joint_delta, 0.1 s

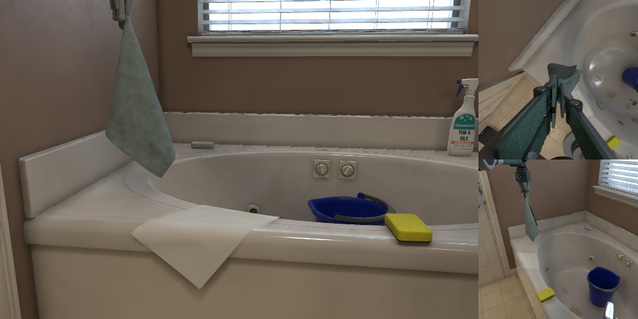R joints -15 53 95 0 86 18, 1132 295 978, 7 2 -100, -5 -100 -2, 4. Torso joints 22. Camera 130 692 847, 78 -59 -23, -60 -80 0

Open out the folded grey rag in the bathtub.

R500500499500500505498
